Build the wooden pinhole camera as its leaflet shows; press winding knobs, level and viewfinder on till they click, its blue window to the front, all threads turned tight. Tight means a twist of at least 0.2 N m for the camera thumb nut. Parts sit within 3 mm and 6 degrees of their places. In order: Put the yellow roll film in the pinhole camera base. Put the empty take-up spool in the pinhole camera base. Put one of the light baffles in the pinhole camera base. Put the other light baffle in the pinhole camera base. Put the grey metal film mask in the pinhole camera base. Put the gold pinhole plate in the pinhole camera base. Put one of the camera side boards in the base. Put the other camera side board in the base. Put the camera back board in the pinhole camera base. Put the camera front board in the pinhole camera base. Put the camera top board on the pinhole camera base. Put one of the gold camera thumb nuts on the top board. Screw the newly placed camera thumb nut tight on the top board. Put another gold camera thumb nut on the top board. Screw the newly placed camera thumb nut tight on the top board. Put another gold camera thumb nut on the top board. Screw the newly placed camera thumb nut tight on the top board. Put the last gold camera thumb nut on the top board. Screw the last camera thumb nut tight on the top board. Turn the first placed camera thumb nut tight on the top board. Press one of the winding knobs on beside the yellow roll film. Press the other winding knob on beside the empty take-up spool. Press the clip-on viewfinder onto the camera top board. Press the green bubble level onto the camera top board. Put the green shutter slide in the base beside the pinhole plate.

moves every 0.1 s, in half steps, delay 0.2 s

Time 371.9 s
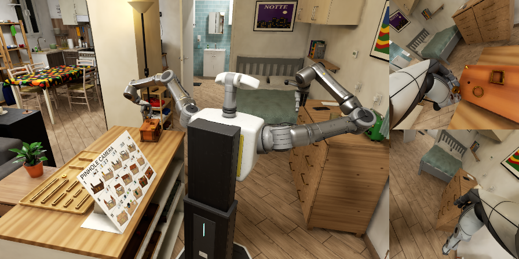C524 R651617587500600500549500587104t509490633i525612635m507613635r489613631e688605505 L409668674500600501427501432017t516466634i526433636m507433636r489453560e459588631

L501498494500444500500t500501500i500499500m500499500
L502496496500416500500t499503500i500497501m500497500e563462507
L502496496500402500500t499504500i499494500m500495499r500502504
L504496495500398500500i499496500r500501505
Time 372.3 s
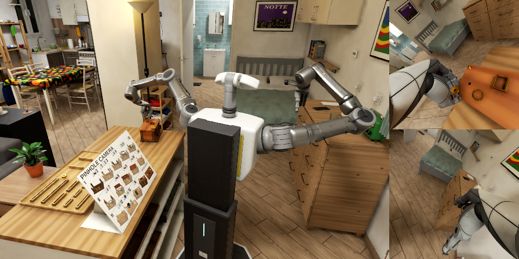C524 R650617587500600500549500587104t509490633i525612635m507613635r489613631e688605505 L409669674500600501443501418021t515468634i527432635m507431636r489453560e463586632

L505496497498398501500t500501500m500499500r500501506e604492516
L503496498498398501500i500501500m500501500r500501506
L504496499500400503500e611522515
L502498499500402503500r500501504
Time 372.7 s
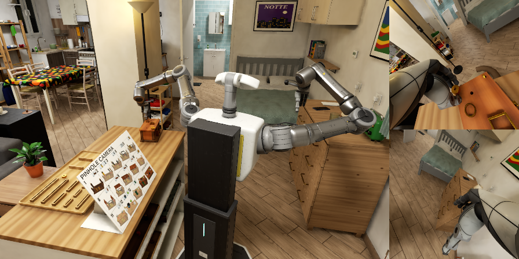C524 R651617587500600500549500587104t509490633i525612635m507613635r489613631e688604505 L409669674501600500510500401029t515472634i526426636m507426636r489454565e480580634

L503498500501408502500r500501502
L503498500501416502500
L503500500498420501500
L501500502498422501500
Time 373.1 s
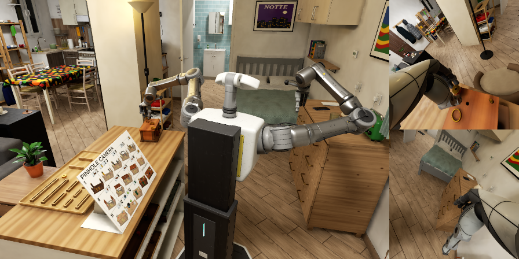C524 R651617587500600500549500587104t509490633i525612635m507613635r489613631e688605505 L409668674501600501571500430028t515471634i526427636m507427636r489456571e501587637

L501502502498418501500
L500502500498412501500
L500502500497406500500e485600506
L498502501497402500500
